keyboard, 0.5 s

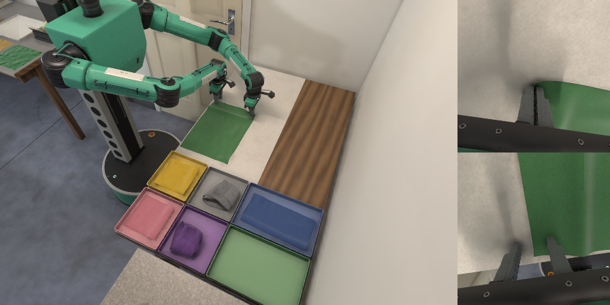R -57 999 1151, -1 100 0, -42 0 -91, 39. L 122 999 1043, 0 100 0, -43 0 -90, 2. Base. Camera 1013, 0 79 61, 100 0 0

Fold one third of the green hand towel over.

R> a3 s7 k2 j1 x18 L> x2
